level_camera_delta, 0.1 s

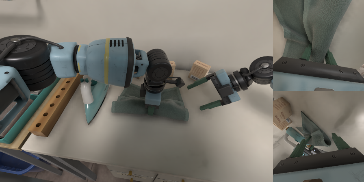R 235 401 322, -73 68 6, 54 63 -55, 88. L 58 440 300, 0 100 0, -15 0 -99, 41. Base. Head 9 49. Camera 1281, 0 75 66, 100 0 0

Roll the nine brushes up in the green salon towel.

R483502503489508500495 L499500495500500500498 B500500500 E501500
